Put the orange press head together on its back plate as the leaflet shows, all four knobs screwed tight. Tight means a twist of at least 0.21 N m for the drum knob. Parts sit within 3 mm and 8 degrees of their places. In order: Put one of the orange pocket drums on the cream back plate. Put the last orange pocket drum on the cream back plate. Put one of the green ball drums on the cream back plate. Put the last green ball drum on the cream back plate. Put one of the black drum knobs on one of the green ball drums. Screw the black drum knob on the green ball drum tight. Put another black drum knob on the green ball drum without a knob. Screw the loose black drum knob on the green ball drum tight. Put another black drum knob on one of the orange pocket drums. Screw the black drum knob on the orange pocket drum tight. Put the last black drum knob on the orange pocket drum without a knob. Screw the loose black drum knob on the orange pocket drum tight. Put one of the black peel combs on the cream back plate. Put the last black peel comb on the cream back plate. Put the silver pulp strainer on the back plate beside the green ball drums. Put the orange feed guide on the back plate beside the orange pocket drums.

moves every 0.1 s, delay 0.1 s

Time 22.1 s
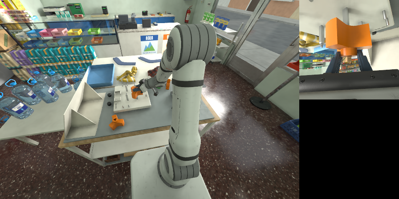C548 R472629395425558533460501409038e524525315

R500511499
R500523500
R500529500
R501526500
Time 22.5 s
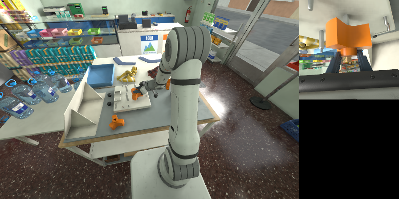C548 R472635395425558534460501409038e524526318

R501519499
R500512500
R500505500
hold
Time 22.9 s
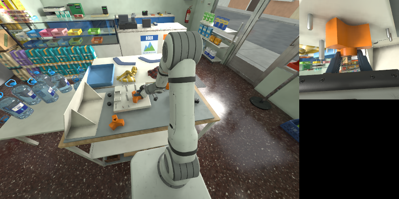C548 R472643395425557533460501409038e523530325

hold
R500500499500500499514
R500500499500500499510
hold
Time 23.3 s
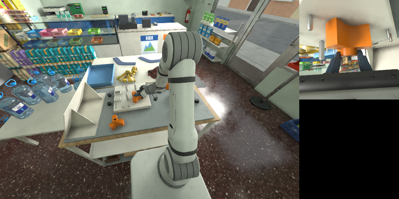C548 R472643395426558533460501409042e523531325

hold
hold
hold
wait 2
R499483498502499498500
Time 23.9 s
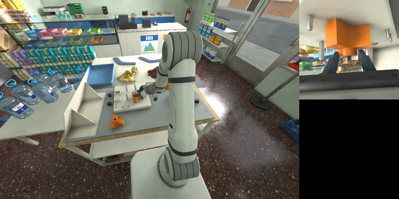C548 R472643395426558533460501409048e523530325

R497467493505496495510
R490463477513489487500
R484470464520483479500
R480480458523479474500
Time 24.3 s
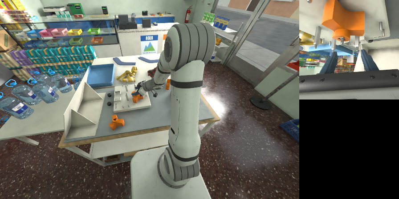C548 R469631388430563534471518406058e522524313

R481488458523477473500
R483495461522475473500
R485498464520475473500
R488499471515479478500
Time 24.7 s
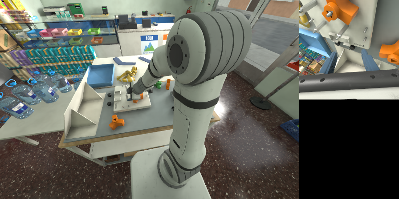C548 R461626372447576536517551416058e521517292

R490500478510484483500
R492502482508486486500
R493501483507486486500
R493501482507485486500
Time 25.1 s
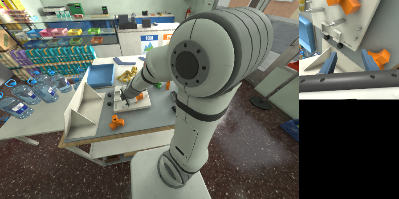C548 R457626362458583537549555433058e521515284

R492501482507485485500
R492502482507485485500
R491502481507484484500
R488505473508478479500
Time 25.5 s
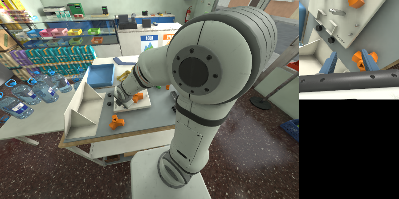C548 R453627354468587538573548452058e520515281

R484509466508472474500
R480515462508470472500
R479520464506471473500
R483526475503476478500
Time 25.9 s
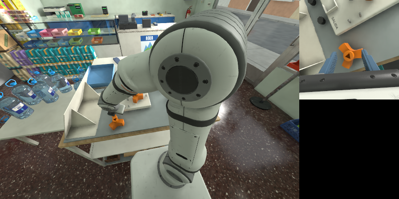C548 R446632340486591539598519490058e514515281

R489528488501483485500
R495519497500491492500
hold
hold
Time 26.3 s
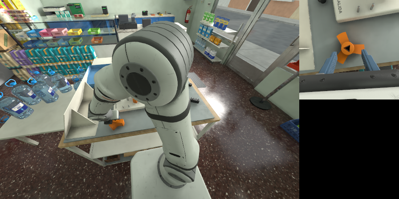C548 R442641335496592539599499512058e502519284

hold
R497511505
R494522509501499500500
R494526511
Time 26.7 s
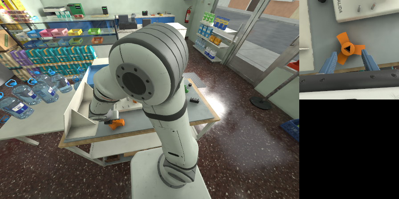C548 R441644336496592539599500512058e500519285

R497522510
R500513506
hold
hold
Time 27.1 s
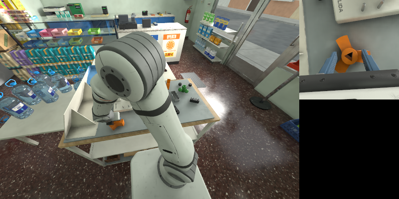C548 R440651340496592540599499512058e492523290

hold
R500500500500500500466
hold
hold
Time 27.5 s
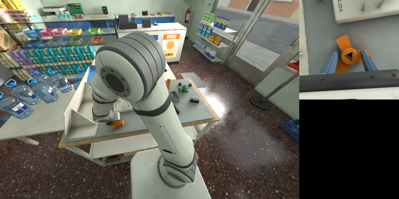C548 R440651340495592540599499512050e492523290

hold
hold
hold
R500497500
R500482501
